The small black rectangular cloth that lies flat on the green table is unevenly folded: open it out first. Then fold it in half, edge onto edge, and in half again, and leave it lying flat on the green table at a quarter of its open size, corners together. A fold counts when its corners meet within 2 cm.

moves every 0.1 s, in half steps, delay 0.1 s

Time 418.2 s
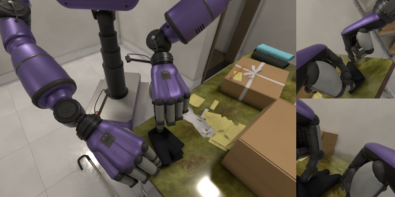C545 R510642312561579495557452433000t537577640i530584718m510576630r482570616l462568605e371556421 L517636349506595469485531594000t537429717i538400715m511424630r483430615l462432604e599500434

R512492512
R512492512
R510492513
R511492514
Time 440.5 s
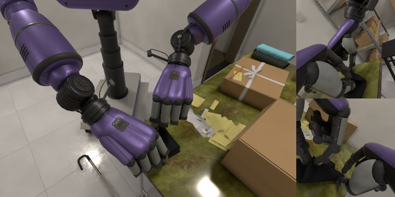C545 R503642315526596487583471452000t537576716i536625719m510576630r483570616l462568605e384529421 L515633347491594467525534591000t538430717i538401715m511424630r483430615l462432604e619508454

Rt497496500
hold
Rt497495500
Ri502495501
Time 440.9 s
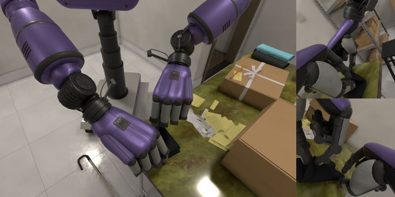C545 R503642315524596486583472452000t533576715i536625719m510576630r483570616l462568605e385528422 L515633347491594467525534591000t538430717i538401715m511424630r483430615l462432604e619508454

Rt498497501i502489498
Rt499499501i502488498
Rt499501501i501489497
Rt499503501i500489497
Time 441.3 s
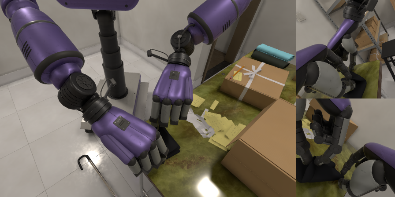C545 R503642315524596486583472452000t532575715i539615718m510576630r483570616l462568605e385528422 L515633347491594467525534591000t538430717i538401715m511424630r483430615l462432604e619508454

Rt499503501i499489497
Rt499502501i499489496
Rt499498501i499489496
Rt498495501
